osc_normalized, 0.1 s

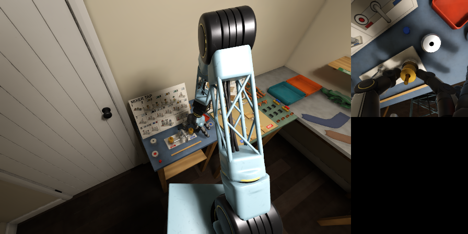R 591 98 65, 1 13 -99, -9 -99 -13, 32, tips 0 -31 176, 30 125 156, 0 25 179, -30 118 163. Base. Camera 17 204 907, 64 1 -77, 1 -100 0

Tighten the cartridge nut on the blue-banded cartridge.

[-0.003, 0.002, 0.000, -0.032, 0.012, -0.210, 0.78, 0.000, 0.011, -0.004, 0.000, 0.000, 0.000, 0.000, 0.000, 0.000, 0.000, 0.000, 0.000, 0.000, 0.000, 0.000]
